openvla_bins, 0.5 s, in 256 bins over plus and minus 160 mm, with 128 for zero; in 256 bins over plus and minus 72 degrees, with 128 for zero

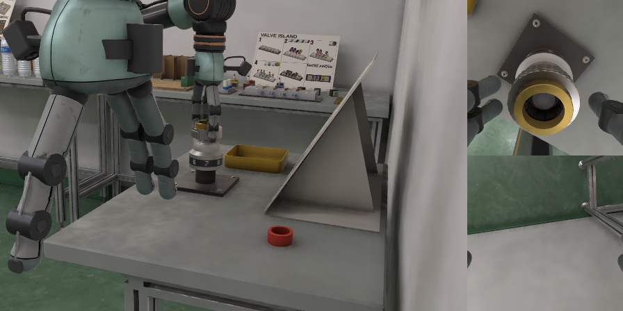R -96 38 363, -5 96 26, 39 -23 89, 126, tips 0 -75 146, 12 74 147, -12 74 147. L -51 -52 954, -4 96 27, 25 27 -93, 76, tips 0 47 145, 12 -46 147, -12 -46 147. Base. Camera 1170, 4 -96 -27

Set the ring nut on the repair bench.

128 128 128 128 128 128 255 128 128 128 128 128 128 128 128 128 128 129 128 124 216 152 155 128 128 128 128 128 128 128 128 128 128 128 128
